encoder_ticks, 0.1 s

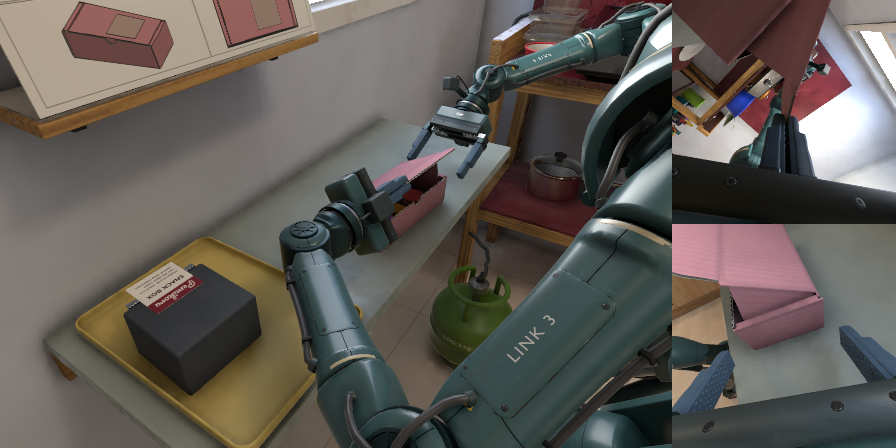R joints 74 57 -97 99 -45 41 -73, 450 -118 52, 4 82 -57, 99 -9 -7, 110. L joints 19 54 -36 106 145 -56 34, 388 111 127, 0 -100 0, 58 0 82, 2. Torso joints 327. Base. Camera 68 621 475, 54 -61 -58, -76 -65 -2
2894,2693,942,3179,1542,2511,1222,110,2267,2659,1639,3253,3695,1409,2433,2,327,0,0,2048

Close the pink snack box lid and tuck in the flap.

2844,2676,984,3143,1581,2538,1112,110,2294,2660,1630,3246,3702,1408,2487,0,327,0,0,2048
